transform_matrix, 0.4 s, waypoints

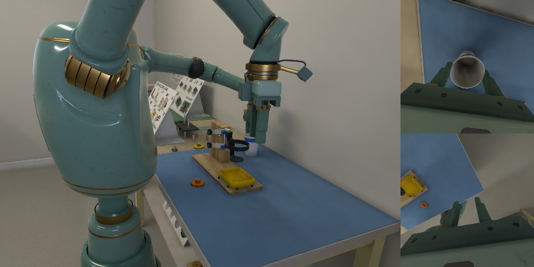R 388 -292 299, 0 0 -100, 0 -100 0, 36. L 564 337 84, 0 0 -100, 29 -96 0, 68. Base. Camera 206 -870 486, 9 95 -30, 100 -9 2
right matrix: 1.000 -0.001 0.002 0.388 -0.001 -1.000 0.001 -0.292 0.002 -0.001 -1.000 0.299; gripper: 0.036
left matrix: 0.956 0.295 -0.002 0.564 0.295 -0.956 0.002 0.337 -0.002 -0.003 -1.000 0.084; gripper: 0.068
base: 0.000 0.000 0.000

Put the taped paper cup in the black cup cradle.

left matrix: 0.979 0.202 -0.003 0.560 0.202 -0.979 0.002 0.329 -0.002 -0.002 -1.000 0.172; gripper: 0.067
